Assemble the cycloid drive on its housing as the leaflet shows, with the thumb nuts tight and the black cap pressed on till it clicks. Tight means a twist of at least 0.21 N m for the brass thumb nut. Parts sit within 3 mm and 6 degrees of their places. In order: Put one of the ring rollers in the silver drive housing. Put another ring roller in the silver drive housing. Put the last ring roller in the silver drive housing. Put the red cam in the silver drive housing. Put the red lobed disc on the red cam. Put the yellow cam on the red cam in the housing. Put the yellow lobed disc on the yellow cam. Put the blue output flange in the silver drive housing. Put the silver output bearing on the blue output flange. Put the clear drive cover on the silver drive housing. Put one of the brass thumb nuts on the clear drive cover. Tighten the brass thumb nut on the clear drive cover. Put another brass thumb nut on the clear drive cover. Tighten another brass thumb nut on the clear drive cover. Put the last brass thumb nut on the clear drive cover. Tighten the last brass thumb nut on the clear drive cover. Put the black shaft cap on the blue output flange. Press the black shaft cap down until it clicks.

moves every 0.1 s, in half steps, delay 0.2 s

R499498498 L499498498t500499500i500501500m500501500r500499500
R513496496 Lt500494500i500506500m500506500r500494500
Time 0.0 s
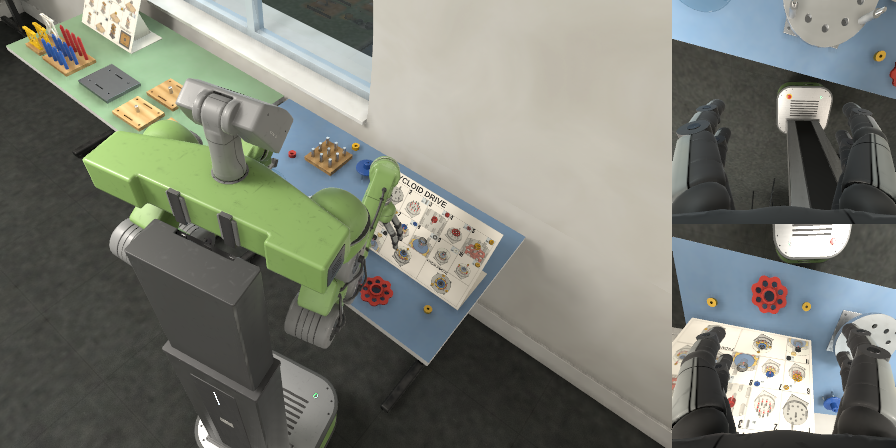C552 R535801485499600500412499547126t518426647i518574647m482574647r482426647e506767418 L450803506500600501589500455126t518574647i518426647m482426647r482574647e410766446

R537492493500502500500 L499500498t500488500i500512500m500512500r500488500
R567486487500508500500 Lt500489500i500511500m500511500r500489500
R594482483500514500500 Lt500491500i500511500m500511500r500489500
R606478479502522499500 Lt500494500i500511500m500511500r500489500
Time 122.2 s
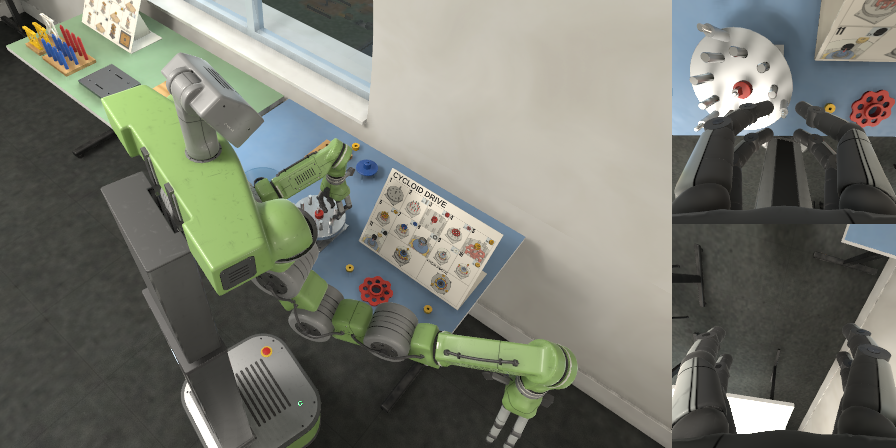C552 R600781344500600501545499589126t518426647i518574647m482574647r482426647e530744372 L508824517500600501579501438023t519520647i518481646m482480647r482520646e439774487

L559516419498476499500
L558524418500476497500
L556532417500476497500
L558538418498474499500
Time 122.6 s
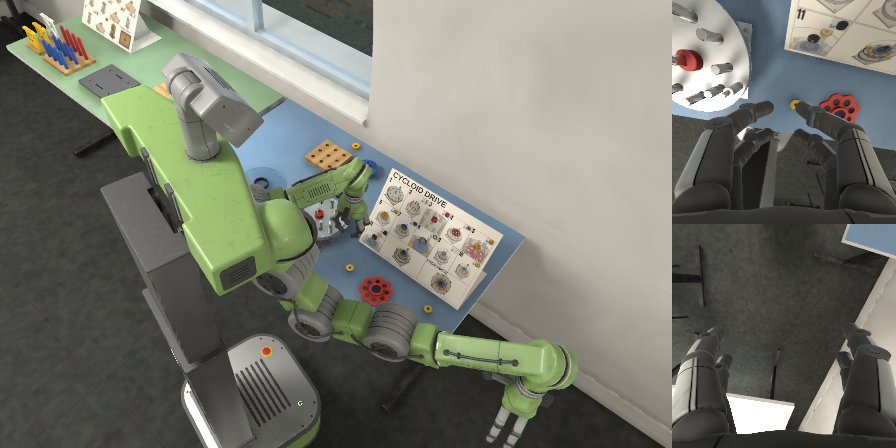C552 R600781344500600501545499589126t518426647i518574647m482574647r482426647e530744372 L521827499500600501589501454023t519520647i518481646m482480647r482520646e447776484

L558542421498474499500
L557548423500476497500
L549556424500478497500
L538564431500480497500
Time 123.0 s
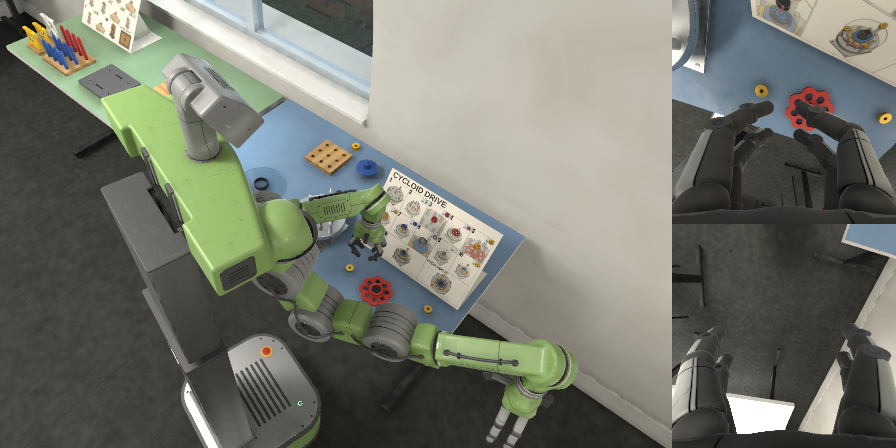C552 R600781344500600501545499589126t518426647i518574647m482574647r482426647e530744372 L534836482499600501596501471023t519520647i518481646m482480647r482520646e458778479

L525570449498486496500
L513570469
L503558490
L499542502500500497500
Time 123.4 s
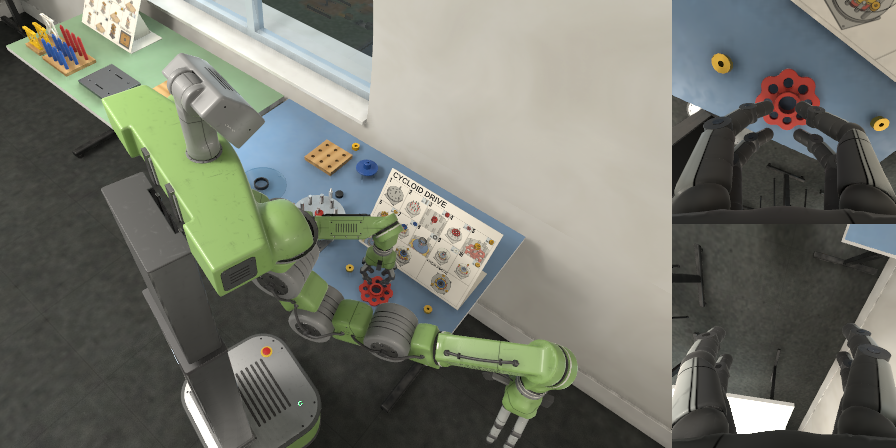C552 R600781344500600501545499589126t518426647i518574647m482574647r482426647e530744372 L541851470499600501598501480023t519520647i518480646m482480647r482520646e464780475

L498520503
hold
hold
L497506500t500502500i500498500m500499500r500502500
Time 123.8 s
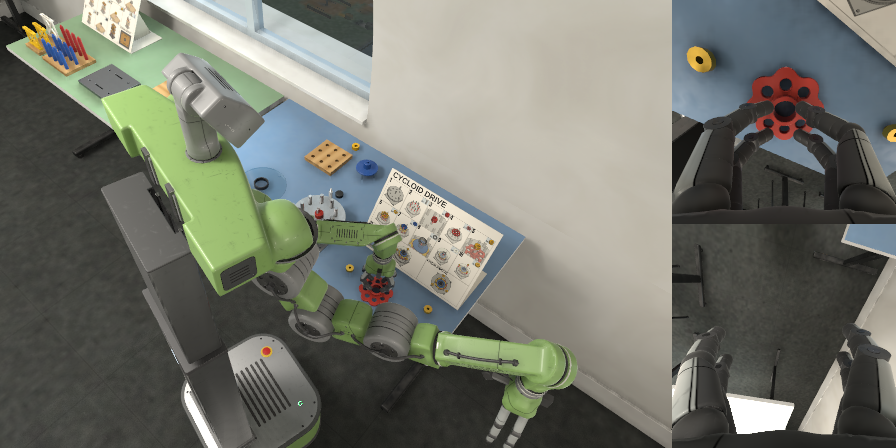C552 R600781345500600501545499589126t518426647i518574647m482574647r482426647e530744372 L541856470500600501598500481023t519520647i518480646m482480647r482520646e465780475

L500512500t500507500i500493500m500493500r500507500
L500514500t500510500i500490500m500490500r500510500
L502516501m500492500
L500520500
